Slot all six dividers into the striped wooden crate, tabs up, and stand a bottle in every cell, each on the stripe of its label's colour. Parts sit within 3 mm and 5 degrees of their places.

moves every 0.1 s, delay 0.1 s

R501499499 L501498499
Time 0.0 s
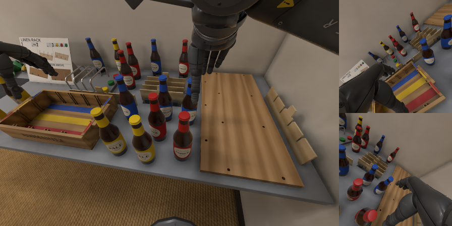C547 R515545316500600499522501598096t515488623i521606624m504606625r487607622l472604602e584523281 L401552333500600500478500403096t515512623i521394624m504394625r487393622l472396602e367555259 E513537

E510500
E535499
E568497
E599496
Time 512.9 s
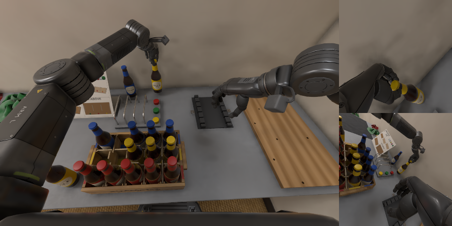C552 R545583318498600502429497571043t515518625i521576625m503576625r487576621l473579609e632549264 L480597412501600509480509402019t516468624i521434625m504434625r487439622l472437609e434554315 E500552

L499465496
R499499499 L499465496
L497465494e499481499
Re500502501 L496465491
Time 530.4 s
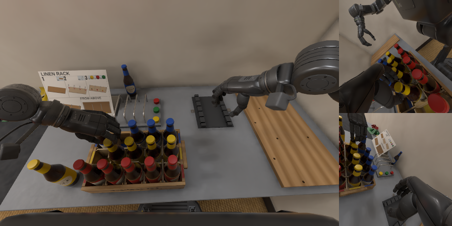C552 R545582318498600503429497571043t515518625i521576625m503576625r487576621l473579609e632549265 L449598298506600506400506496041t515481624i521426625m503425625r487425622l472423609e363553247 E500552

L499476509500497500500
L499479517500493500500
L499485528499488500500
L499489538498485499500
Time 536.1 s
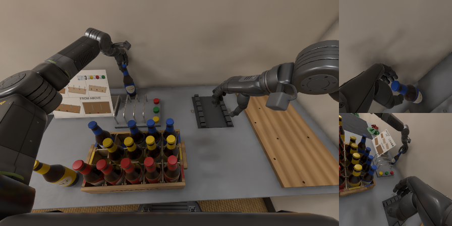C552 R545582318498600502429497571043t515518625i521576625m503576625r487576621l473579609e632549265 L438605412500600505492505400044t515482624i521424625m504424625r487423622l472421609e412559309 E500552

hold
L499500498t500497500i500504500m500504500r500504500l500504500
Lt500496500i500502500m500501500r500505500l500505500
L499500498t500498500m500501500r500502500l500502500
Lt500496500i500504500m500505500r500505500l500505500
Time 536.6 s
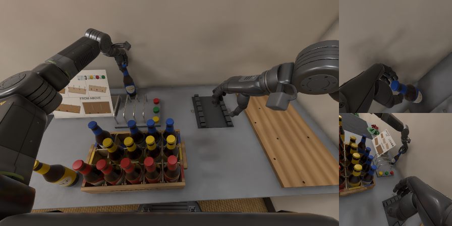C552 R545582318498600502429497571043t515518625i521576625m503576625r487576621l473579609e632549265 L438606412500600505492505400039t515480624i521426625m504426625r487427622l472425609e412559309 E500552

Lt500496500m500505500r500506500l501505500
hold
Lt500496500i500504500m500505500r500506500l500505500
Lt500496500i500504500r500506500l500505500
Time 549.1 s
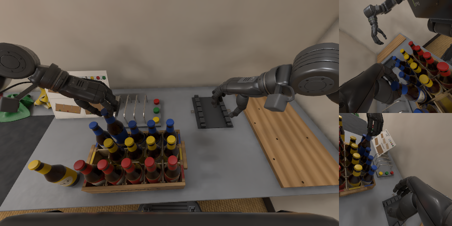C552 R545583318498600502429497571043t515518625i521576625m503576625r487576621l473579609e632550265 L447586316506600508400507495019t515469624i521436625m504435625r487441622l472439609e367557262 E500552

L500499499
L500500499
L500502499
L500502500
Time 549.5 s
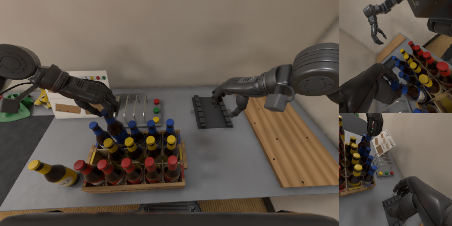C552 R545583318498600502429497571043t515518625i521576625m503576625r487576621l473579609e632550265 L447587316506599508400507496019t515469624i521436625m504435625r487441622l472439609e367557261 E500552

L500503499
L500503499
L501503499
L501501499
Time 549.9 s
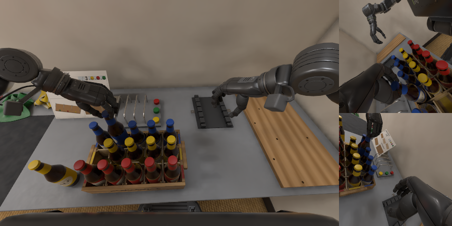C552 R545583318498600502429497571043t515518625i521576625m503576625r487576621l473579609e632550265 L447589316506599508400507496019t515469624i521436625m504435625r487441622l472439609e367557261 E500552

hold
hold
hold
hold
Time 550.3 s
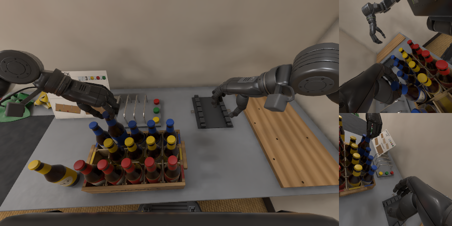C552 R545583318498600502429497571043t515518625i521576625m503576625r487576621l473579609e632550265 L447590316506600508400507496019t515469624i521436625m504435625r487441622l472439609e367558261 E500552

hold
hold
hold
hold
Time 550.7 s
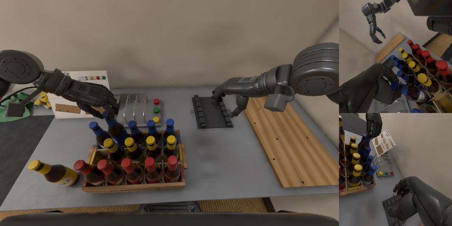C552 R545583318498600502429497571043t515518625i521576625m503576625r487576621l473579609e632550265 L447590316506600508400507496019t515469624i521436625m504435625r487441622l472439609e367558261 E500552

L500500500
L501504500
L501508499
L501510499
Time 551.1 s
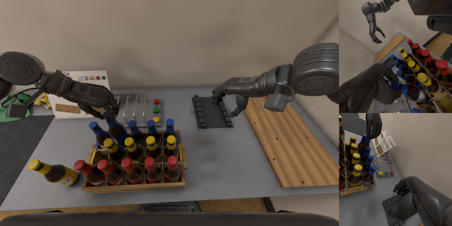C552 R545583318498600502429497571043t515518625i521576625m503576625r487576621l473579609e632550265 L447591316506600508400507495019t515469624i521436625m504435625r487441622l472439609e367558261 E500552

L500511499
L500511499
L500511499
L500511499
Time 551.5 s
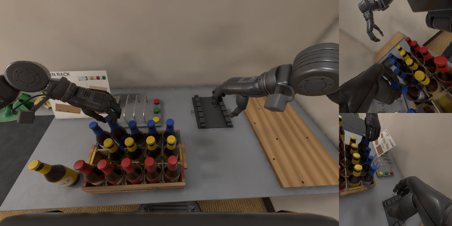C552 R545583318498600502429497571043t515518625i521576625m503576625r487576621l473579609e632550265 L447596316506600508400507495019t515469624i521436625m504435625r487441622l472439609e367559260 E500552

L500511499
L500511499
L500508499
L500505500
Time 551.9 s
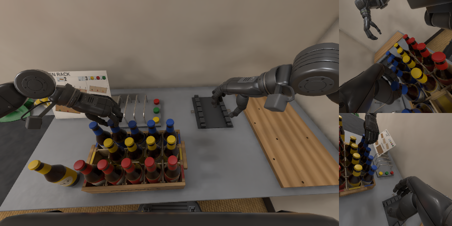C552 R545583318498600502429497571043t515518625i521576625m503576625r487576621l473579609e632550265 L447601316506600508400507496019t515469624i521436625m504435625r487441622l472439609e367560259 E500552

hold
hold
hold
hold
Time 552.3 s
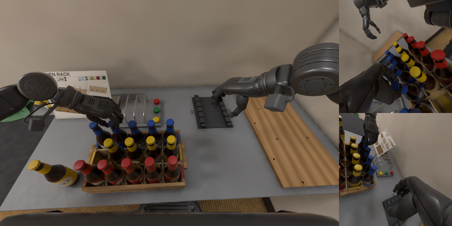C552 R545583318498600502429497571043t515518625i521576625m503576625r487576621l473579609e632550265 L447603316506600508400507495019t515469624i521436625m504435625r487441622l472439609e367561259 E500552

hold
hold
hold
hold
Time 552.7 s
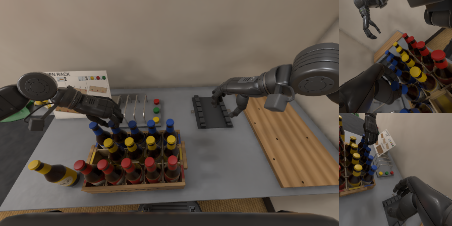C552 R545583318498600502429497571043t515518625i521576625m503576625r487576621l473579609e632550265 L447603316506600508400507496019t515469624i521436625m504435625r487441622l472439609e367561259 E500552

hold
L500498499t500485496
hold
L500499499
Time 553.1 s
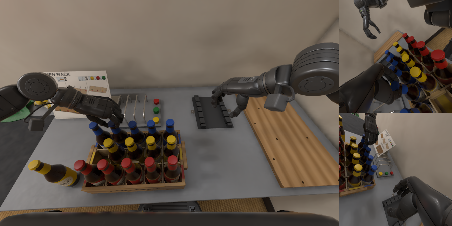C552 R545583318498600502429497571043t515518625i521576625m503576625r487576621l473579609e632550265 L447603316506599508400507496019t515469624i521436625m504435625r487441622l472439609e367561259 E500552

L500501499
L500502499
L501501499
L501500499
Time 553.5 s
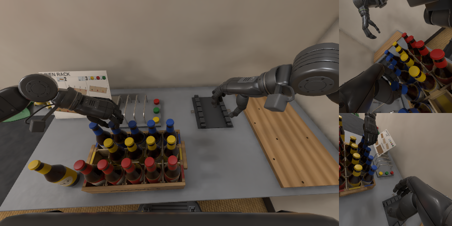C552 R545583318498600502429497571043t515518625i521576625m503576625r487576621l473579609e632550265 L447604316506599508400507496019t514469624i521437625m504435625r487441622l472439609e366561259 E500552

L502500498
L503500498
hold
Lt502484495i500510497
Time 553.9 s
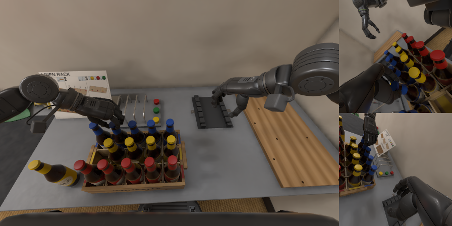C552 R545583318498600503429497571043t515518625i521576625m503576625r487576621l473579609e632550265 L448604315506599508400507495019t514469624i521437625m504435625r487441622l472439609e366561259 E500552

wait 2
L500501499t501492498i499505499m500503499
Lt500501500i499500500m500501500
Lt500501500i500499500m500499500r500499500l500499500
L500501500t500502500i500498500m500498500r500498500l500498500
Lt500501500i500498500m500497500r500497500l500497500
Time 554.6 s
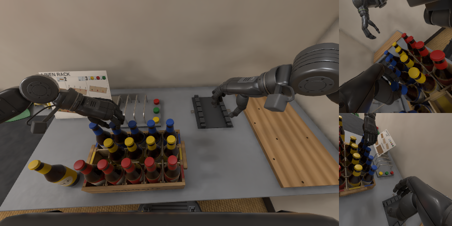C552 R545583318498600503429497571043t515518625i521576625m503576625r487576621l473579609e632550265 L448604315506599508400507495021t513471624i521436625m504434625r487441622l472439609e366561259 E500552

Lt500502500i500497500m500497500r500496500l500496500
Lt501509500i500492500m500492500r500491500l500490500
Lt501509500i500492500r500487500l500489500
Lm500496500r500489500l500489500
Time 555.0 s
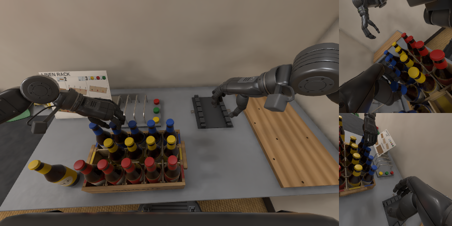C552 R545583318498600502429497571043t515518625i521576625m503576625r487576621l473579609e632550265 L448605315506599508400507496029t513474624i521432625m504429626r487436622l472433609e367561259 E500552

Lt501503500i500497500
hold
hold
hold
hold
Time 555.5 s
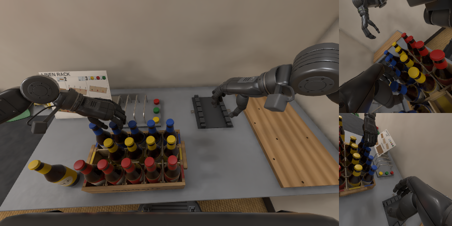C552 R545583318498600503429497571043t515518625i521576625m503576625r487576621l473579609e632550265 L448605315506599508400507496041t515481624i521425625m504425626r487425622l472422609e366561259 E500552

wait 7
L501494500
L501489500
L500482500
L499478499
L498475499e499491501
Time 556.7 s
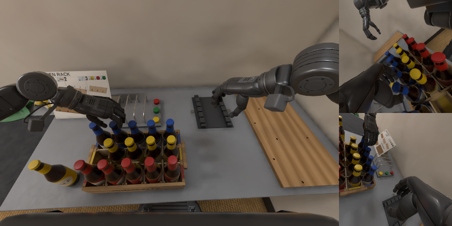C552 R545583318498600502429497571043t515518625i521576625m503576625r487576621l473579609e632550265 L448602315506599508400507496041t515481625i521425625m504425626r487425622l472422609e367560259 E500552

L497475497
L490477493500498501500
L481479487499496501500r500499500
L469486479498494501500
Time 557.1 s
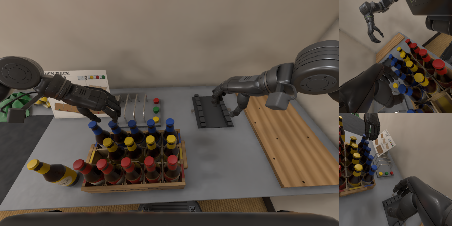C552 R545582318498600502429497571043t515518625i521576625m503576625r487576621l473579609e632549265 L447592314506599508400507495041t515481625i521425625m504425626r487425622l472422609e366556258 E500552

L461492473498493501500
L456498470498492501500
L456499470498492501500t500501500i500499500m500499500
L456500471497492501500
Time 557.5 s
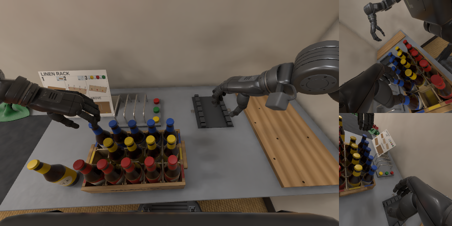C552 R545582318498600502429497571043t515518625i521576625m503576625r487576621l473579609e632549265 L434587306504600507401505487041t515481624i521425625m504425626r487424622l472422609e362549238 E500552

L457500472497492501500
L457500472497492502500
L458499472497492502500r500499500l501499500
L457501472497492502500
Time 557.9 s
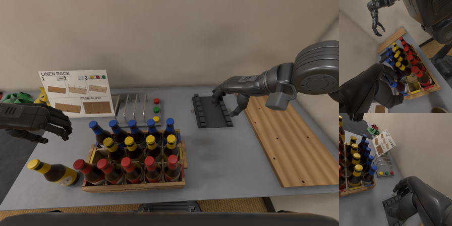C552 R545582318498600503429497571043t515518625i521576625m503576625r487576621l473579609e632549265 L414587293502600504403503474043t515482624i521424625m504424626r487424622l472422609e365541215 E500552

L458504473497492501500
L467509479498494501500
L478515486
L490520494499499501500
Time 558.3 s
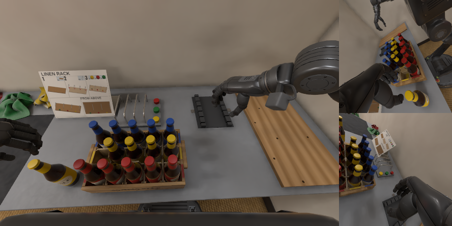C552 R545582318498600503429497571043t515518625i521576625m503576625r487576621l473579609e632549266 L398589282501600501407501464043t515482624i521424625m504424626r487423622l473421609e372536201 E500552

L497522499
L500519501
L501513501
L500506501
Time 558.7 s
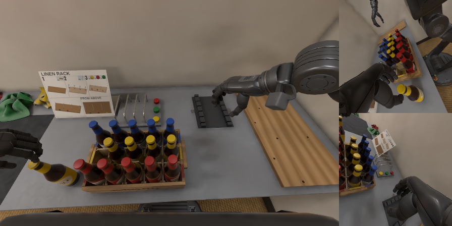C552 R545582318498600503429497571043t515518625i521576625m503576625r487576621l473579609e632549266 L396596280500600500407500463043t515482624i521424625m504424626r487423622l473421609e372536200 E500552

hold
hold
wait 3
L501500503
hold
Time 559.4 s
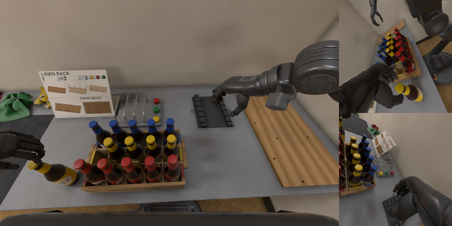C552 R545582318498600503429497571043t515518625i521576625m503576625r487576621l473579609e632549266 L395599280500600500407500463043t515482624i521424625m504424626r487423622l473421609e372536200 E500552

hold
hold
L501499501
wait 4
L500502501
L500504501
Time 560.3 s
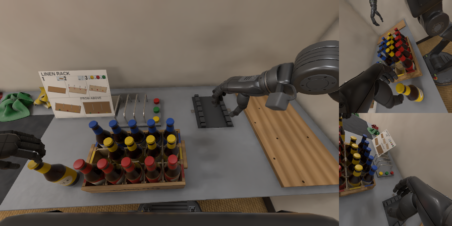C552 R545582318498600503429497571043t515518625i521576625m503576625r487576621l473579609e632549266 L396599281500600500407500463043t515482624i521424625m504424626r487423622l473421609e372536200 E500552

L500508501
L500510501
L500512501
L500511501
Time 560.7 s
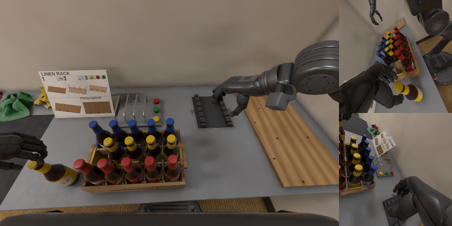C552 R545582318498600503429497571043t515518625i521576625m503576625r487576621l473579609e632549266 L395602281500600500407500463043t515482624i521424625m504424626r487423622l473421609e371536201 E500552

L500509502
L499506501
hold
L500500501
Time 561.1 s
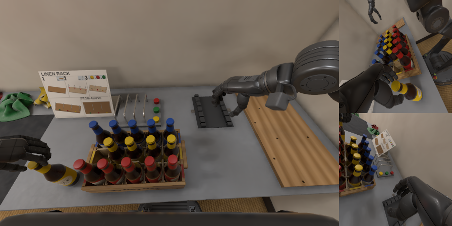C552 R545582318498600503429497571043t515518625i521576625m503576625r487576621l473579609e632549266 L395606281500600500407500464043t515482624i521424625m504424626r487423622l473421609e371537202 E500552

hold
hold
Lt500498500i500501500m500501500r500504500l500504500
Lt501493499i500503499m501502499
Lt500497500i500502500m500503500r500503500l500501500
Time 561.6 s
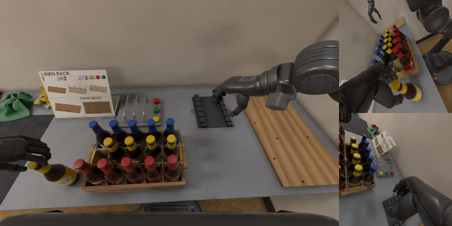C552 R545582318498600503429497571043t515518625i521576625m503576625r487576621l473579609e632549266 L395606281500600500407500463042t515481624i521425625m504425626r487425622l473423609e371537202 E500552

Lt500496500i500502500m500502500l500501500
Lt500492499i500505500m500503500
Lt500499500i500501500m500501500
Lt500495499i500503500m500503500r500506500l500506500
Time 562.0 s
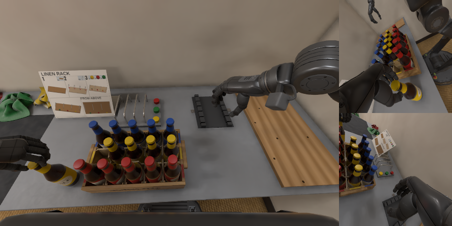C552 R545582318498600503429497571043t515518625i521576625m503576625r487576621l473579609e632549266 L395606281500600500407500463031t515474624i521429625m504428625r487427622l473425609e371537202 E500552

Lt500499500i500503500m500504500l500504500
Li500504500m500505500r500506500l500505500
Lt500499501i500504500m500505500r500506500l500505500
Lt500498501i500502500m500505500r500506500l500505500
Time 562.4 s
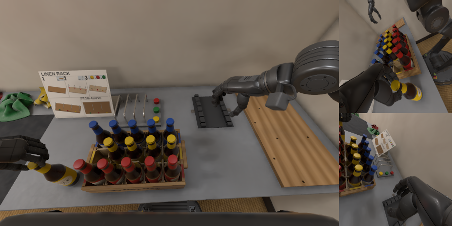C552 R545582318498600503429497571043t515518625i521576625m503576625r487576621l473579609e632549266 L395606281500600500407500463026t515473624i521432625m504432625r487433622l473430609e371537202 E500552

Lt500497500i500499500m500505500r500506500l500505500
Lt500496500m500501500r500506500l500505500
Lt500496499i500502500m500501499r500501500l500503500
Lt500490497i500507499m500504498
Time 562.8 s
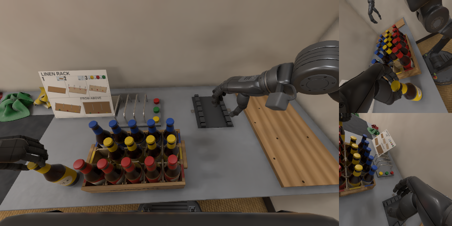C552 R545582318498600503429497571043t515518625i521576625m503576625r487576621l473579609e632549266 L395606281500600500407500463023t515471625i521432625m504434626r487441622l472437609e371537202 E500552

Lt501485495i500510498m501506498
Lt501485495m501507497
Lt500490497i500507498m500506498r500501500l500501500
Lt500491498i499507498
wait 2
L500497501
L501493501
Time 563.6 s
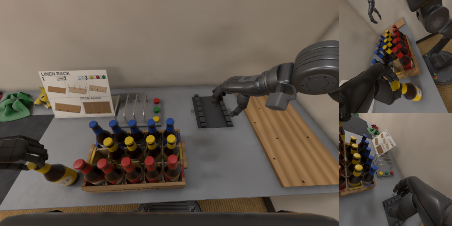C552 R545582318498600503429497571043t515518625i521576625m503576625r487576621l473579609e632549266 L395606281500600500407500463020t515470624i521434625m503435625r487440622l472438609e371537202 E500552

L501486501t501489497
L501479502t501487496i500507498m501506498
L502472502t501485495i500508498
L503464502t501484495i500509498
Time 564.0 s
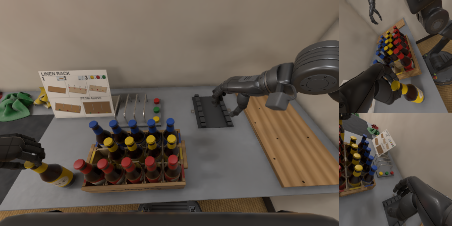C552 R545582318498600503429497571043t515518625i521576625m503576625r487576621l473579609e632549265 L395602281500600500407500463020t516469624i521434625m503435625r487440622l472438609e372536201 E500552

L502461502
L501461503t501485496m501507498
L501463503
L502464502e498503502
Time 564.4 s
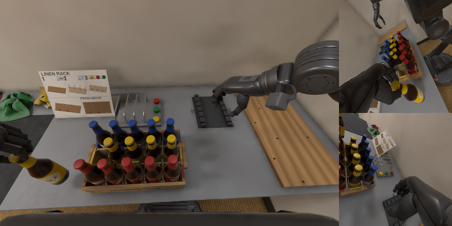C552 R545582318498600503429497571043t515518625i521576625m503576625r487576621l473579609e632549266 L395589281500600501407500463020t516469624i522434625m504435626r487440622l472438609e372536200 E500552

L503464503
L505464505
L509466509500501499500
L514471513500503499500
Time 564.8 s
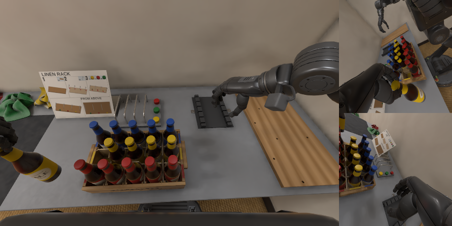C552 R545583318498600503429497571043t515518625i521576625m503576625r487576621l473579609e632550266 L396576282500600501407500463020t516469624i522434626m504435626r487440622l472438609e371537201 E500552

L520478518500507499500
L523486521500509499500
L525492523500510499500
L526495522500509498500
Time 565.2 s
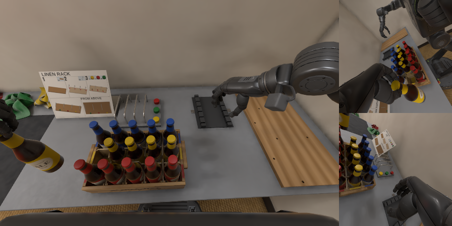C552 R545583318498600503429497571043t515518625i521576625m503576625r487576621l473579609e632549266 L403567288501600501404501471020t516469624i522434626m504435626r487440622l472438609e367539212 E500552

L529496520501509498500
L532496517502509499500
L538497512503509499500
L542498507504508499500
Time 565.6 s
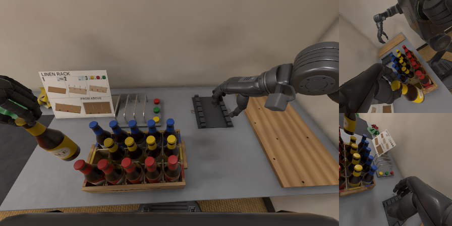C552 R545583318498600503429497571043t515518625i521576625m503576625r487576621l473579609e632549265 L412566295503600501402503482020t516469624i522434626m504435626r487440622l472438609e363543226 E500552

L540501504504507499500
L534503501504506499500
L521506500502504499500
L509508500
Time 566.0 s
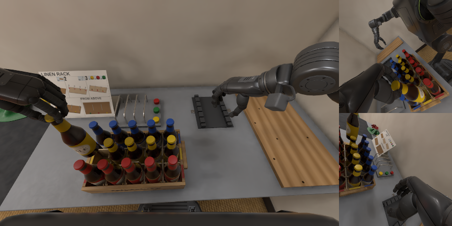C552 R545583318498600503429497571043t515518625i521576625m503576625r487576621l473579609e632549265 L428567298504600506400505494019t516469624i522434626m504435626r487440622l472438609e362548237 E500552

L502508500
L500505500
hold
hold
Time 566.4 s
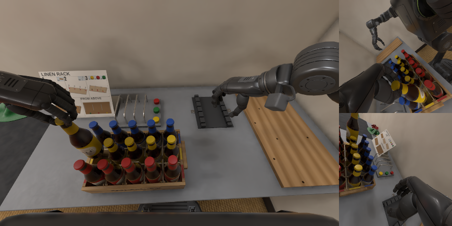C552 R545583318498600503429497571043t515518625i521576625m503576625r487576621l473579609e632549265 L431571298505600506400505495019t516469624i522434626m504435626r487440622l472438609e363548237 E500552

hold
hold
hold
L501498499
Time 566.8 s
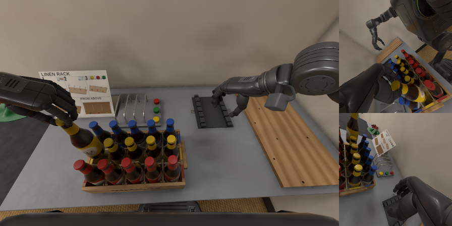C552 R545583318498600503429497571043t515518625i521576625m503576625r487576621l473579609e632549265 L431571298505600506400505495019t516469624i522434626m504435626r487440622l472438609e362548237 E500552

hold
Lt501486495m500508496
hold
hold
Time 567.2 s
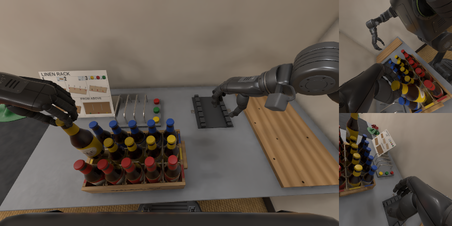C552 R545583318498600503429497571043t515518625i521576625m503576625r487576621l473579609e632549265 L431571297505600506400505495019t516469624i522434626m504435626r487440622l472438609e363547237 E500552

hold
hold
hold
hold
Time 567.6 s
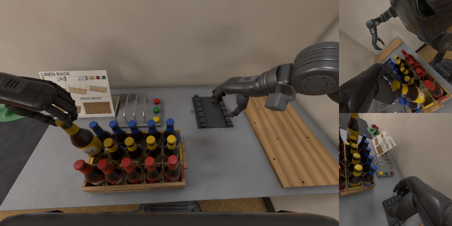C552 R545583318498600503429497571043t515518625i521576625m503576625r487576621l473579609e632549265 L431571297505600506400505495019t516469624i522435625m504435625r487440622l472438609e363547237 E500552

hold
L501499500
L501500500
L500502499
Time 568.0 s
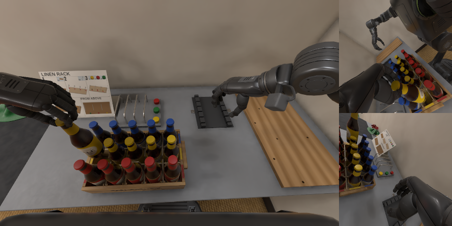C552 R545583318498600503429497571043t515518625i521576625m503576625r487576621l473579609e632549265 L431571297505600506400505495019t516469624i522435625m504435625r487440622l472438609e363547237 E500552

L500503499
L500503499
L501503500
L501503500
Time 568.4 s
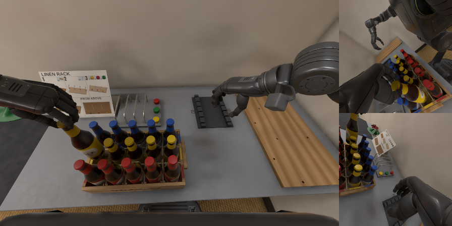C552 R545583318498600503429497571043t515518625i521576625m503576625r487576621l473579609e632549265 L431573297505600506400505495019t516469624i522435625m504435625r487440622l472438609e363547235 E500552

L501504500
L500504500
L500503500
L501503500
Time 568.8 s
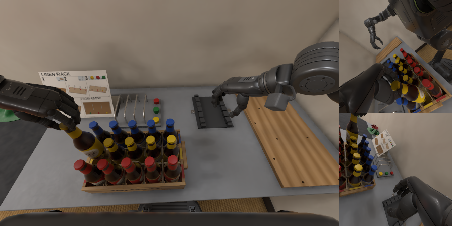C552 R545583318498600503429497571043t515518625i521576625m503576625r487576621l473579609e632549265 L431575297505600506400505495019t516469624i522435625m504435625r487440622l472438609e363546234 E500552

L501503500t499486496
L501503499
L501503499
L501504499
